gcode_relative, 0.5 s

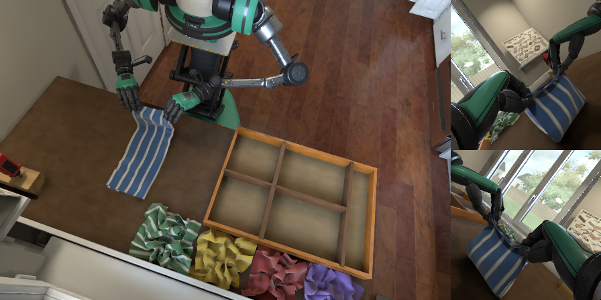R 496 -98 881, 58 41 -71, 58 40 71, 0, tips 16 38 125, 21 52 126, 4 47 126, -13 47 122, -27 49 109. L 495 27 881, 58 -41 -70, -57 40 -71, 0, tips 18 -39 125, 23 -52 126, 5 -47 126, -12 -47 121, -28 -49 110. Base. Camera 1033 363 1764, -47 -8 -88, -30 95 7

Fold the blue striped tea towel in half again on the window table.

M100 (base) 84.6 -1.0 -0.1
